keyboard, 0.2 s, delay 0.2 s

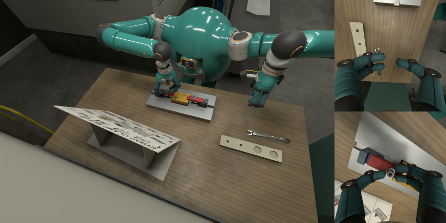R -51 585 492, 0 100 0, 97 0 23, 17, tips 0 -18 129, 12 17 130, -12 16 130. L 292 498 355, 0 100 0, 32 1 95, 22, tips 0 20 130, 12 -18 130, -12 -19 130. Base. Camera 660, -8 84 54, 100 9 0

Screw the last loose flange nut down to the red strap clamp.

R> q25
